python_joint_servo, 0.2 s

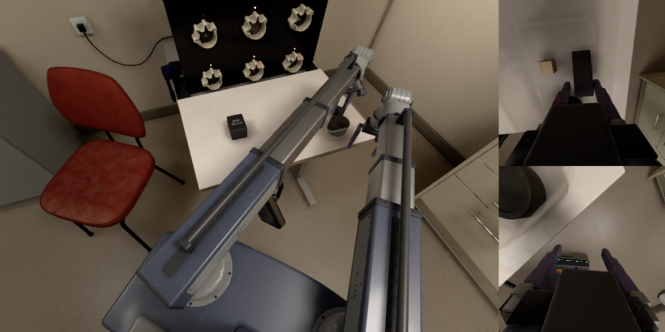R joints -4 103 133 0 -90 4, 685 -126 761, 0 0 -100, 0 -100 0, 80. L joints -11 212 217 0 -90 54, 863 8 761, 0 0 -100, 68 -73 0, 45. Torso joints 510. Camera 24 31 1448, 49 24 -84, 44 -90 0
right.servo_j([-0.070, 0.103, 0.133, -0.001, -1.571, 0.070])
right.gripper.move(0.080)
left.servo_j([-0.197, 0.212, 0.217, 0.000, -1.573, 0.942])
left.gripper.move(0.045)
torso.move(0.510)

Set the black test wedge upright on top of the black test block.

left.servo_j([-0.196, 0.212, 0.217, 0.000, -1.574, 0.941])
left.gripper.move(0.005)
